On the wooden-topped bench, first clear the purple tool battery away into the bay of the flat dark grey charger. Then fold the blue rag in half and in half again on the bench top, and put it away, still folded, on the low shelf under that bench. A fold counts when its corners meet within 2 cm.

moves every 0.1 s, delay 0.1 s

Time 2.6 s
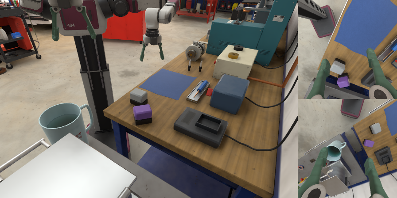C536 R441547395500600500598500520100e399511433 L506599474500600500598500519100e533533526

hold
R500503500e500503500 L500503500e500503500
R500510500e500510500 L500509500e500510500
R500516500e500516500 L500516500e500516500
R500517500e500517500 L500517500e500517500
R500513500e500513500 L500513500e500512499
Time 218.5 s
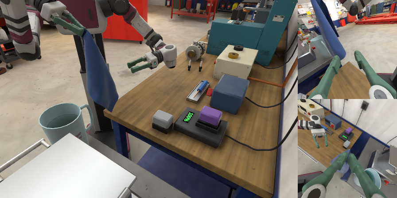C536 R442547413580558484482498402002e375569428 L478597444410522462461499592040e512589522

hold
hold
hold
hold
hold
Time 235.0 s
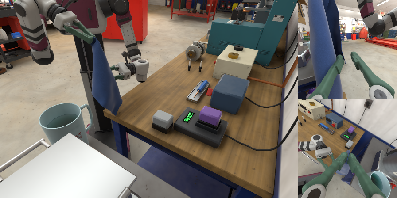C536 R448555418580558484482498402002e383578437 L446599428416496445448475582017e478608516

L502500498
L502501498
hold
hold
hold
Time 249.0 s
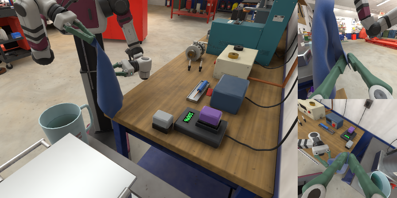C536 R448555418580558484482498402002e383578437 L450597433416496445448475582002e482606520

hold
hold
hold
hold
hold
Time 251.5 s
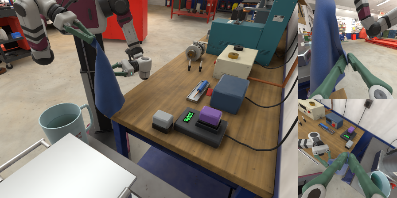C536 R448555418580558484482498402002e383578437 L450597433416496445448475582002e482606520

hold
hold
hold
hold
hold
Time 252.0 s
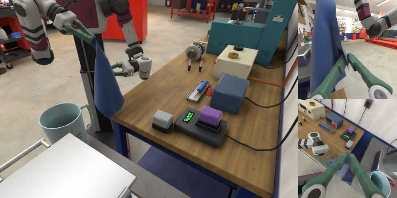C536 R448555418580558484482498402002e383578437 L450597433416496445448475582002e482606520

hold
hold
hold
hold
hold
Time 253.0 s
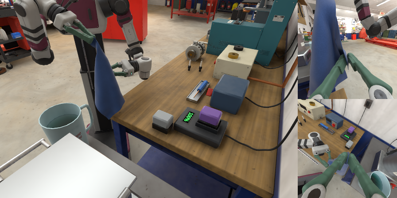C536 R448555418580558484482498402002e383578437 L450597433416496445448475582002e482606520

hold
hold
hold
hold
hold
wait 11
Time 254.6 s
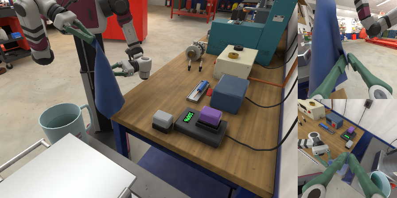C536 R448555418580558484482498402002e383578437 L450597433416496445448475582002e482606520

hold
hold
hold
hold
hold
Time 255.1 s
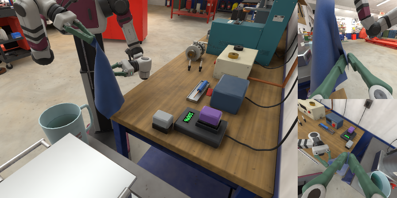C536 R448555418580558484482498402002e383578437 L450597433416496445448475582002e482606520

hold
hold
hold
hold
hold
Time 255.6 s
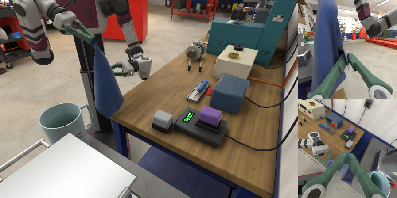C536 R448555418580558484482498402002e383578437 L450597433416496445448475582002e482606520

hold
hold
hold
hold
hold
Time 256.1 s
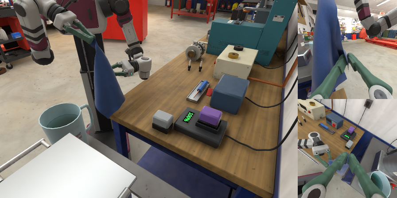C536 R448555418580558484482498402002e383578437 L450597433416496445448475582002e482606520

hold
hold
hold
hold
hold
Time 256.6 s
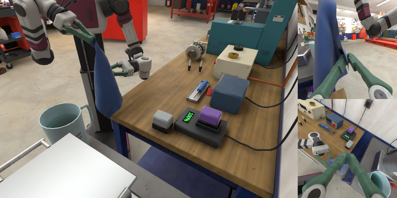C536 R448555418580558484482498402002e383578437 L450597433416496445448475582002e482606520

hold
hold
hold
hold
hold
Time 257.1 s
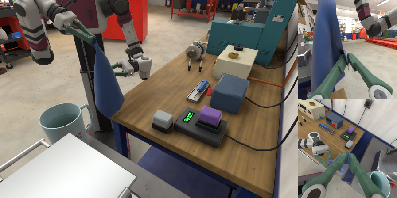C536 R448555418580558484482498402002e383578437 L450597433416496445448475582002e482606520

hold
hold
hold
hold
hold
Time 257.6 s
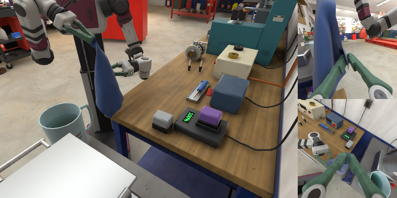C536 R448555418580558484482498402002e383578437 L450597433416496445448475582002e482606520

hold
hold
hold
hold
hold
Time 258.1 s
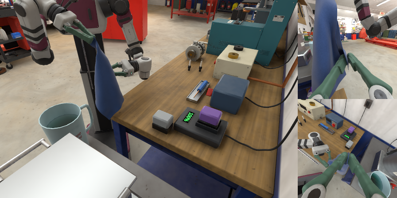C536 R448555418580558484482498402002e383578437 L450597433416496445448475582002e482606520

hold
hold
hold
hold
hold
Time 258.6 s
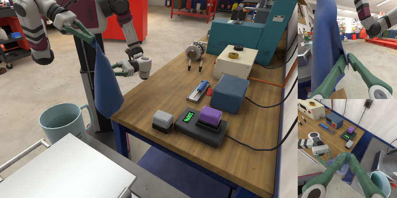C536 R448555418580558484482498402002e383578437 L450597433416496445448475582002e482606520

hold
hold
hold
hold
hold
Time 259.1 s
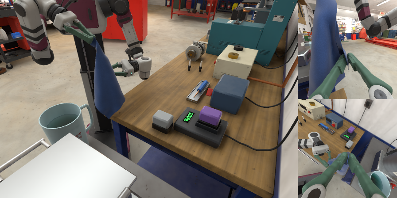C536 R448555418580558484482498402002e383578437 L450597433416496445448475582002e482606520

hold
hold
hold
hold
hold
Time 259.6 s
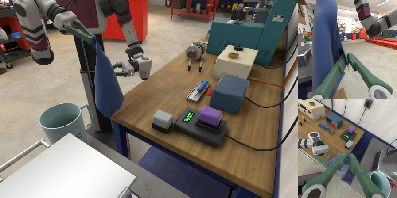C536 R448555418580558484482498402002e383578437 L450597433416496445448475582002e482606520

hold
hold
hold
hold
hold
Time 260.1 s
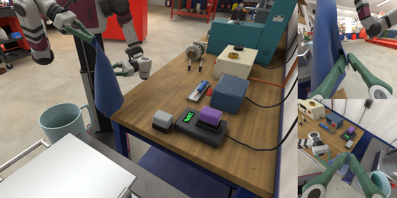C536 R448555418580558484482498402002e383578437 L450597433416496445448475582002e482606520

hold
hold
hold
hold
hold
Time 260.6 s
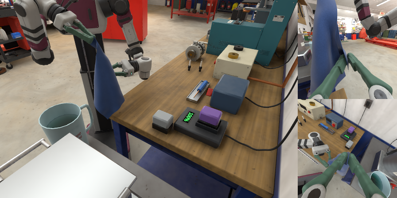C536 R448555418580558484482498402002e383578437 L450597433416496445448475582002e482606520

hold
hold
hold
hold
hold
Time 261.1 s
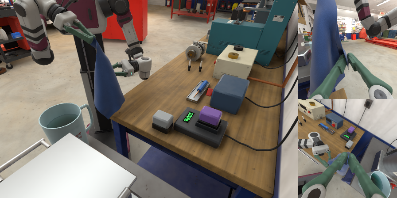C536 R448555418580558484482498402002e383578437 L450597433416496445448475582002e482606520

hold
hold
hold
L505497503503499496500
L510495507506499492500
L513494509507499490500
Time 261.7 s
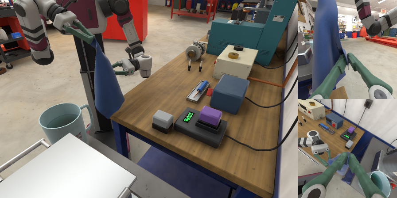C536 R448555418580558484482498402002e383578437 L452596434417504445446474580002e487605522

L513493509507499489500
L514492509508499488500
L515491509509498487500
L516489509510498486500
L517487510511498485500
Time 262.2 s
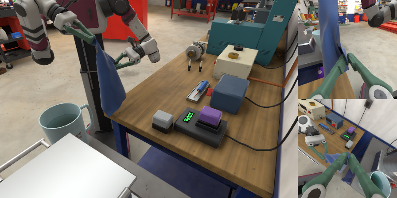C536 R448555418580558484482498402002e383578437 L460591440423534446437476574002e508592526

L519486510511498485500
L520485510511498485500
L520483509512498484500
L519482509512498483500
L518481508511498484500
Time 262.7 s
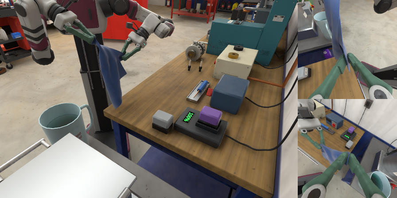C536 R448555418580558484482498402002e383578437 L471583445439564453428480567002e527567523

L518481507510498485500
L517482507509498487500
L516483507507497489500
L514484506506497490500
L512485505506498491500
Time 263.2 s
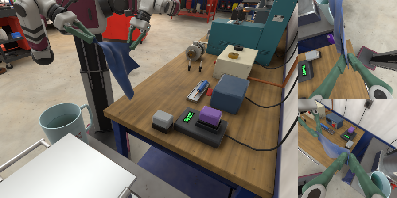C536 R448555418580558484482498402002e383578437 L480573448460584463421489561002e534542517

L512486504505499491500
L511488503505499492500
L509489503505498493500
L508490503504499494500
L505493502502499496500
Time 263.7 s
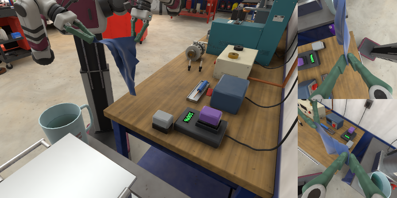C536 R448555418580558485482498402002e383578437 L486565450475593471418496558002e534540507

hold
hold
hold
hold
hold
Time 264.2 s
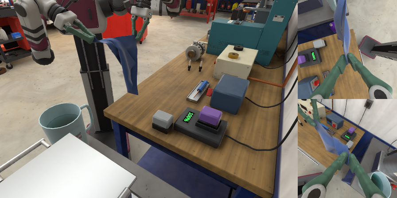C536 R448555419580558485483498402002e383578437 L487565451477593472418497557002e534540506

hold
hold
hold
hold
hold
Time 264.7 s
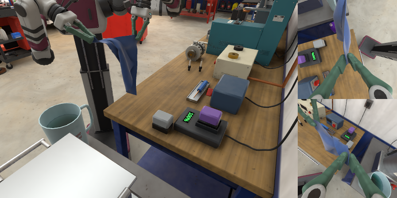C536 R448555418580558485483498402002e383578437 L487565451477593472418497557002e534540506

hold
hold
hold
hold
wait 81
R499501499508505500500
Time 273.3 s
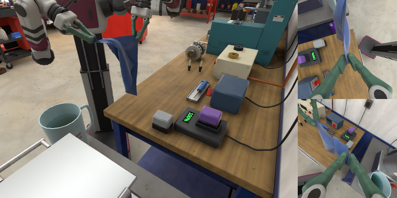C536 R448555418580558485483498402002e383578437 L487565451477593472418497557002e534540506

R500501498517510499500 L500500501501501499500
R500501498521511499500
R500501497522512499500 L501500501
R500501497522513498500
R500501498523513498500 L500499502501499499500
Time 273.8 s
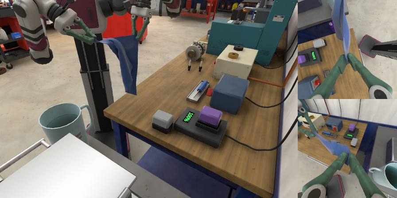C536 R449556418579561491466531411002e383576436 L487565451478594473418497558002e534541505

R500501499525514500500
R501502498526515501500 L500500502
R501502497527516501500 L500500502501500499500
R500502497528517501500 L501499502
R500501497529518501500
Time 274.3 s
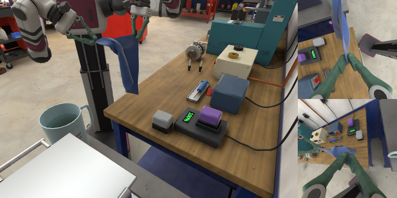C536 R450557417578563500446567448002e383574434 L487564452480594474418498557002e534541504

R501501497530519502500 L500499502501500499500
R501502497531520503500 L500499503
R500502497532520504500 L500499502501500499500
R500502497532520505500 L500500502
R501502497532521506500 L500500502501500499500
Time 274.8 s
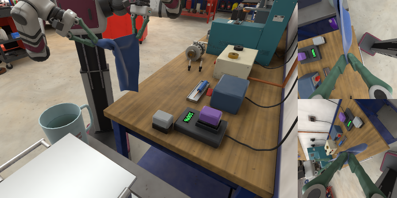C536 R451558416576564511436574521002e383571432 L487564453482595475417499556002e533542502

R501502498532521506500 L501499502
R501502498531520506500 L501499502501500499500
R501502498531520506500 L500499502
R501501498530520507500 L500499502501500499500
R501501498529518507500 L500499502
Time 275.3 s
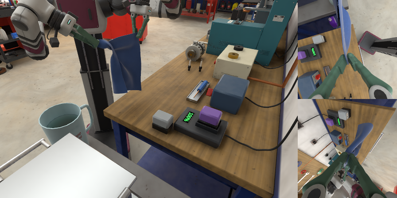C536 R452559415575563520449536578002e383569431 L488563454484596477417499556002e533542500

R501502498528517507500 L500499502501500500500
R501502498526517507500 L501500502501500499500
R501502498525516507500 L501500501501500499500
R501501498523515508500 L500499501
R501501498522514508500 L500499502501500499500
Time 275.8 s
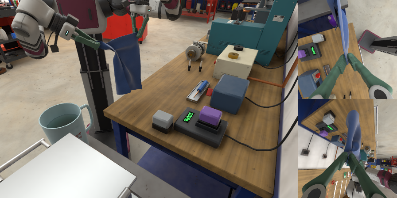C536 R453560415574561528472490596002e383568430 L488563454485596478417500556002e533543499

R500501498521514507500 L500499502
R500501498520513507500 L500499501
R500501499519512507500 L500499502
R501501499518512506500 L501499502501500499500
R500500499511507504500
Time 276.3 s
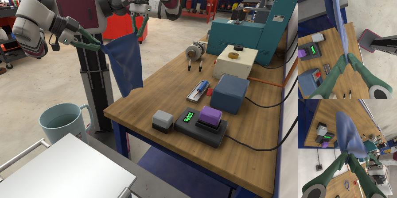C536 R454560414574559533499452588002e384566430 L488562455486597479417500556002e533543498

L500500500500500500500
hold
R499500499500501500500
hold
hold
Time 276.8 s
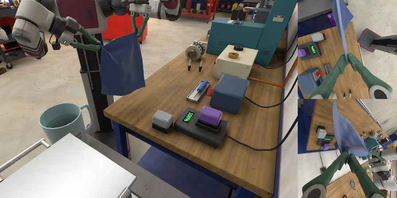C536 R454560414574558534504446584001e383566430 L488562455486597480417500556002e532543497

hold
hold
L500500501
hold
hold
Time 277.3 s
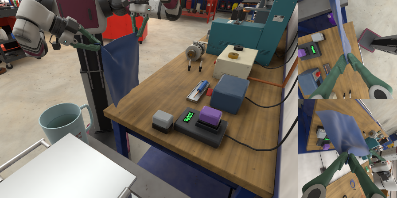C536 R454560414574558534504446584002e383566430 L488562455486597480417500556002e532543497

hold
hold
hold
hold
hold
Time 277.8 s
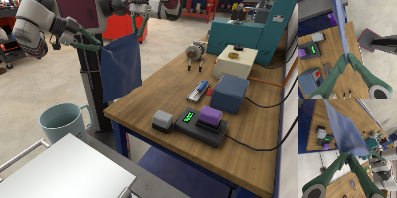C536 R454560414574558534504446584002e384566430 L488562455486597480417500556002e532543497

hold
hold
hold
hold
hold
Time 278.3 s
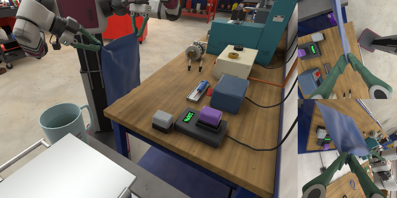C536 R454560414574558534504446584002e384566430 L488562455486597480417500556002e532543497

hold
hold
hold
hold
hold
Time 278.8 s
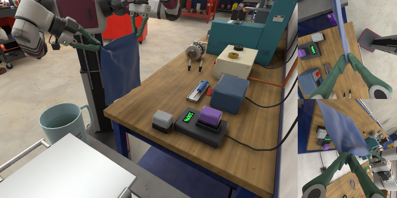C536 R454560414574558534504446584002e383566430 L488562455487597480417500556002e532543497

hold
hold
hold
hold
hold
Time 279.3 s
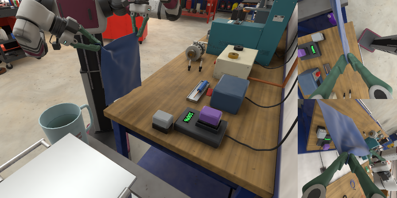C536 R454560414574558534504446584002e384566430 L488562455487597480417500556002e532543497

hold
hold
hold
hold
hold
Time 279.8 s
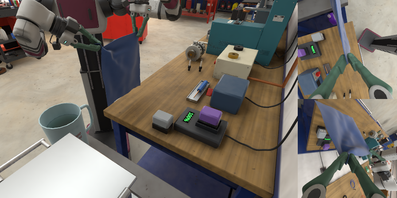C536 R454560414574558534504446584002e384566430 L488562455486597480417500556002e532543497

hold
hold
hold
hold
hold
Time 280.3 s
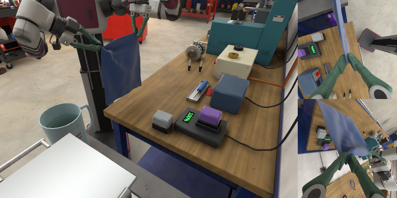C536 R454560414574558534504446584002e384566430 L488562455486597480417500556002e533543497

hold
hold
hold
hold
hold
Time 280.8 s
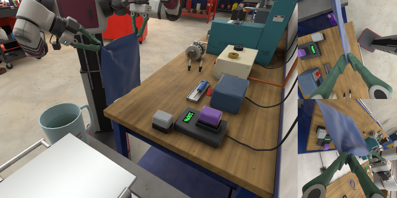C536 R454560414574558534504446584002e383566430 L488562455486597480417500556002e532543497

hold
hold
hold
hold
hold
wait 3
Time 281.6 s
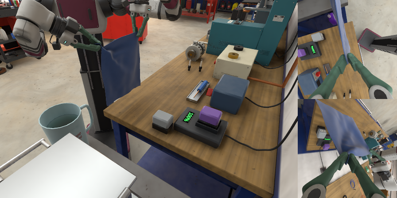C536 R454560414574558534504446584002e384566430 L488562455486597480417500556002e532543497

hold
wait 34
R497501501 L497500503
R496502503500499499500 L495500505501500501500
R495502504 L494499506
R494502505499499499500 L493500507501501501500
